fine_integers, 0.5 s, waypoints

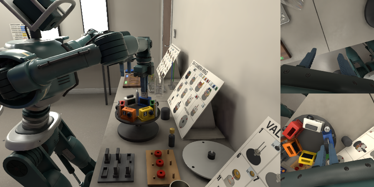R 451 66 190, 0 0 -100, 51 86 0, 10. L 349 330 197, 0 0 -100, -51 -86 0, 62. Base. Camera 424 -774 505, 1 93 -37, 100 -2 -2
45082,6598,18988,8252,30284,48,1007,34919,32971,19738,30282,-8256,22,6217,0,0,0

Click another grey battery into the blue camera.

45072,6586,18038,8252,30293,39,3,34913,32976,19730,30282,-8254,21,6217,-18,-5,1
